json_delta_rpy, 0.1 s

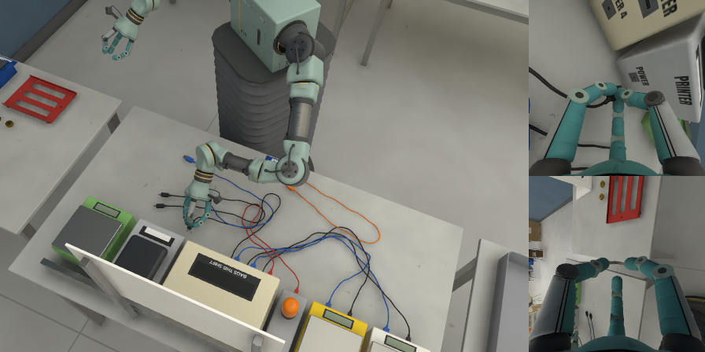R 503 -334 223, 74 0 -67, -67 0 -74, 27, tips 0 -21 146, 19 11 147, -18 11 147. L 562 361 64, 60 47 -65, 51 40 76, 3, tips 0 4 142, 12 -2 145, -11 -4 146. Base. Camera 745 966 1369, -32 -41 -85, -83 55 5

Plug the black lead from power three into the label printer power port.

{"left": {"position": {"x": 8.1, "y": 2.6, "z": -2.7}, "rotation": {"roll": 0.2, "pitch": 0.0, "yaw": 0.7}, "grip": 0.00}}
